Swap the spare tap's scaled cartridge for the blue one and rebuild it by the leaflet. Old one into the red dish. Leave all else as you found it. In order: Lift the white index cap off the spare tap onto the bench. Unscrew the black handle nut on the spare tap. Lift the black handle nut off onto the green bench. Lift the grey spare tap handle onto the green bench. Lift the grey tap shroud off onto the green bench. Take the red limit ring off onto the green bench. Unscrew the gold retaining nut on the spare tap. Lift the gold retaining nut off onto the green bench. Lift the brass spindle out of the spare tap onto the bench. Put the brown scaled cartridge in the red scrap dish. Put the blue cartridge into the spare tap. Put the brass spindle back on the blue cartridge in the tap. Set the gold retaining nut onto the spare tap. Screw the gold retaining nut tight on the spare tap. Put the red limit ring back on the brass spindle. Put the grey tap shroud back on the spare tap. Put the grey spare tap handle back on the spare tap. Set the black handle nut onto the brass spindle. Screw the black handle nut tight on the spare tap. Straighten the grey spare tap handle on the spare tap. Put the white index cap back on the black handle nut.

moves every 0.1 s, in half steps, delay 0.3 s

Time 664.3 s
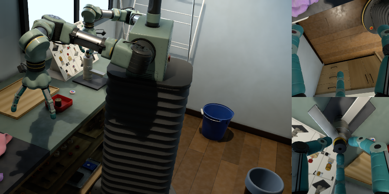C530 R433696713500600500479500402038t500473646i523514646m477513646e495645746 L421663496500600500515500599142t500582647i571459647m429459647e419613565

R501498498500356500500
R503498499500356500500
R503496499500354500500
R504496498501354503500
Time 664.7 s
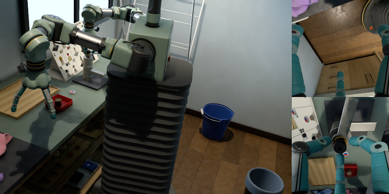C530 R433696713500600500553500415039t500472647i523514646m477513646e495641747 L421663496500600500515500599142t500582647i571459647m429459647e419613565

R502496497500354500500
R502498497500354500500
R501496498500354500500
R503496499499354502500
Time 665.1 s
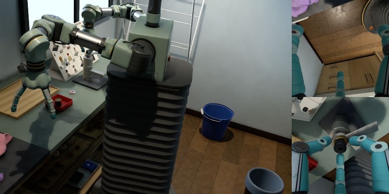C530 R433696713500600500600500499040t500472647i524514646m476513646e495638747 L421663496500600500515500599142t500582647i571459647m429459647e419613565

R503496499500356500500
R501496498502354501500
R501498498502354501500
R502498497500354500500
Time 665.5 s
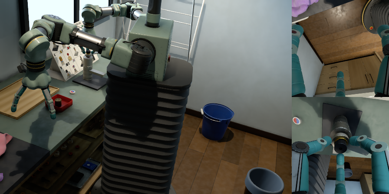C530 R433696713500600500564500577040t500472647i524514646m476513646e495635747 L421663496500600500515500599142t500582647i571459647m429459647e419613565

R502498497500356500500
R501496498500356500500
R501496498500354500500
R503496499500368500500t500506500i497498501m503498501
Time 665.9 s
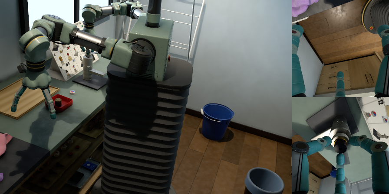C530 R433696713500600500481500598040t500472647i524514646m476513646e495633747 L421663496500600500515500599142t500582647i571459647m429459647e419613565

R504498498500410500500
R504498498t500506499i496498500m504498500
R502498497500488500500t500506500i495497500m505497500
Rt500505500i495497500m505497500
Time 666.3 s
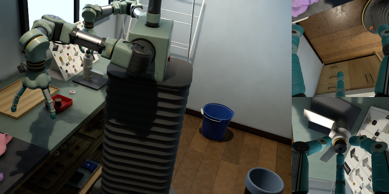C530 R433696713500600500418500557039t500472647i524514646m477513646e495630747 L421663496500600500515500599142t500582647i571459647m429459647e419613565

Rt500505500i495497500m505497500
Rt500500499i495497500m501500500
Rt500503499i497498499m504498499
R501498498500502500500t500512495i486492492m516491492
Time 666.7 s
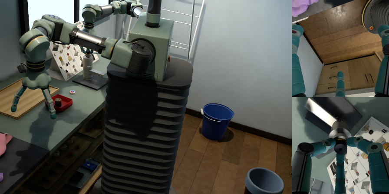C530 R433696713500600500405500531027t500480647i519511647m481511647e495630747 L421663496500600500515500599142t500582647i571459647m429459647e419613565

R501506498500510500500t500520491i478488486m524486485
R503510499500528500500t500518491
R503510499500570500500i478489486m523486485
R503508499500610500500t500519489i475488484m526485483
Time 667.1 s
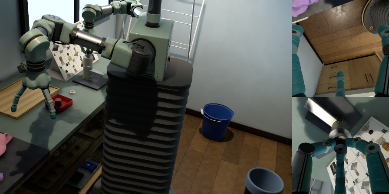C530 R433696713500600500405500531021t500482647i516509647m483510647e495630747 L421663496500600500515500599142t500582647i571459647m429459647e419613565

R502508501500638500500t500521488i472487481m528483480
R502506501500646500500t500523487i470486480m530482478
R502506501500646500500t500522487m529481478
R504506500498646499500i470487480m529481479
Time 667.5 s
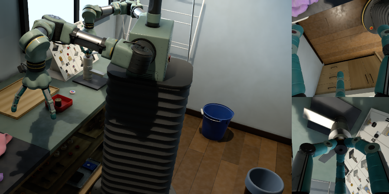C530 R433697713500600500421500562019t500484646i516507646m484510646e495632747 L422663496500600500515500599142t500582647i571459647m429459647e419613565

R504506500498646499500
R504506500498646499500
R504506500500646500500
R504506500501646498500
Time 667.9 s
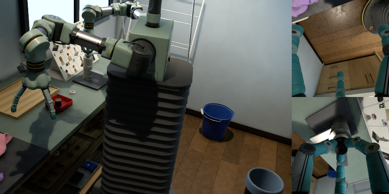C530 R433697713499600500497500600019t500485646i516507646m484510646e495634747 L421663496500600500515500599142t500582647i571459647m429459647e419613565

R503506499501646498500
R503506499498646499500i469488480
R504506498500646500500
R505506499500648500500
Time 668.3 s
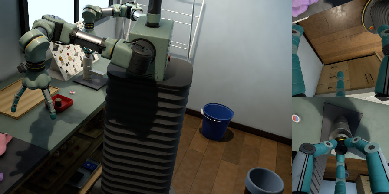C530 R433697713499600500575501566019t500485645i516507646m484510646e495637747 L421663496500600500515500599142t500582647i571459647m429459647e419613565

R505506499500646500500
R504506498498646499500
R504506498498646499500
R504506498498646499500
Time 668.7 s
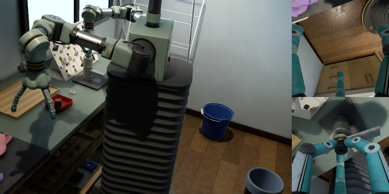C530 R433697713499600500599501484019t500485645i516508646m484509646e495641747 L421663496500600500515500599142t500582647i571459647m429459647e419613565

R504506498498646499500t500521488i469489480m529481478
R502506497500646500500
R502506497501646498500
R502506497501646498500
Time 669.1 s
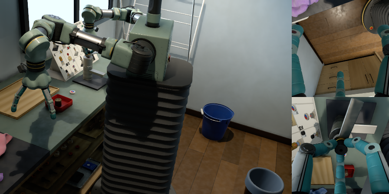C530 R433697714499600500550500414019t500485645i516508646m484509646e495644747 L421663496500600500515500599142t500582647i571459647m429459647e419613565

R501506498498646499500
R501506498498646499500
R501506498500646500500
R501504498500632500500t500514493i480491489m521488488
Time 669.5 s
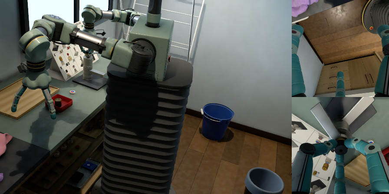C530 R433697713500600500466500406019t500485645i515509646m483509646e495648746 L422663496500600500515500599142t500582647i571459647m429459647e419613565

R501498498500586500500t500503499i495498498m506497498
R501492498500524500500t500499500i501500500m499500500
R501492498500450500500t500498500i502501500m498501500
R503494499500396500500t500497500i502502500m498501500
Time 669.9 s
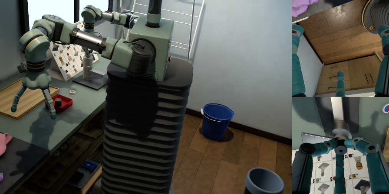C530 R433697713500600500406500465019t500485645i515509646m482509647e495653744 L422663496500600500515500599142t500582647i571459647m429459647e419613565

R503496499500366500500t500495500i504503500m497503500
R504496498502356501500t500491500i506504500m495504500
R502496497502354501500
R502496497500354500500t500496500i504502500m498502499
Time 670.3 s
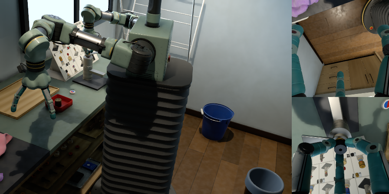C530 R433696713500600500411500454025t500481646i517510646m480510647e495652745 L421663497500600500515500599142t500582647i571459647m429459647e419613565

R501498498500356500500
R503498499500356500500
R503498499500354500500
R504496498500354500500
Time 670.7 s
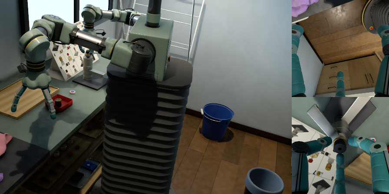C530 R433696713500600500479500402039t500472646i523513646m476513647e495647746 L421663496500600500515500599142t500582647i571459647m429459647e419613565

R501496498500354500500
R501496498500354500500
R501496498502354501500
R503498499500354500500
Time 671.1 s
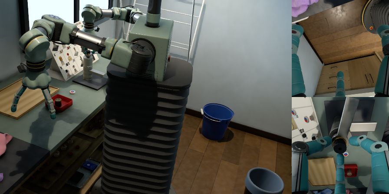C530 R433696713500600500562500422039t500472646i524514646m476514646e495643747 L421663497500600500515500599142t500582647i571459647m429459647e419613565

R504498498499356502500
R503498499500356500500
R501496498499354502500
R501496498502354501500
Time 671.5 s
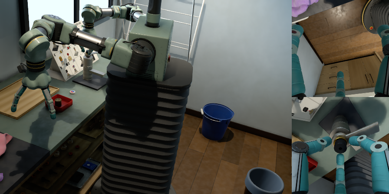C530 R433696713500600500600500499039t500472646i524514646m476514646e495639747 L421663496500600500515500599142t500582647i571459647m429459647e419613565

R502496497500354500500
R504496498500354500500
R502496497500354500500
R501496498500354500500
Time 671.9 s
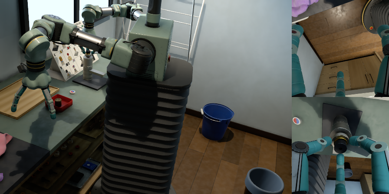C530 R433696713500600500564501577039t500472646i524514646m476514646e495636747 L421663496500600500515500599142t500582647i571459647m429459647e419613565

R502498497500354500500
R501498498500354500500
R503498499500356500500
R503496499500370500500t500504500i496498500m504498500
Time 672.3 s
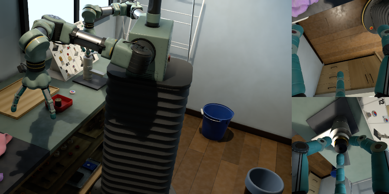C530 R433696713500600500481500598039t500472646i524514646m476514646e495634747 L421663496500600500515500599142t500582647i571459647m429459647e419613565

R503496499500412500500
R501496498500456500500t500504500
Rt500504500i496498500m504498500
Rt500504500i496498500
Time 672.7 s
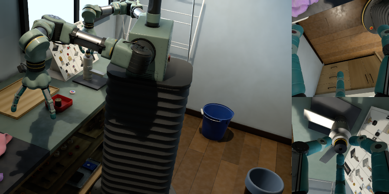C530 R433696713500600500418500557039t500473646i524514646m476514646e495631747 L421663496500600500515500599142t500582647i571459647m429459647e419613565

Rt500504500m503498500
R504498498t500504500i496498500m504498500
Rt500504500i496498500
R504500498501502503500t500501500i499499500m501499500
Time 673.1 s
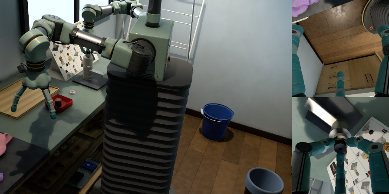C530 R433696713500600500405500531027t500479646i519511646m481511646e495631747 L421663496500600500515500599142t500582647i571459647m429459647e419613565

R503506499501510503500t500510495i488493493m512492493
R503510499500528500500t500518490i477486485m523486485
R501510498500570500500t500523486i472483479m529483479
R501508498498610499500t500522488m527484481
